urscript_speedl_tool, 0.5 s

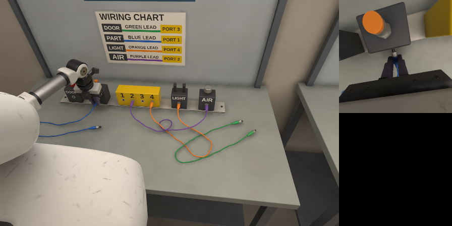R -380 706 814, 3 98 20, 99 0 -13, 13. Base. Camera 762, -2 70 72, 100 3 0

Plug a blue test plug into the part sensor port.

speedl(in_tool([0.025, -0.001, 0.003, 0.00, 0.00, 0.00]), a=5)
rq_move(255)
set_base([0.000, 0.000, 0.000])
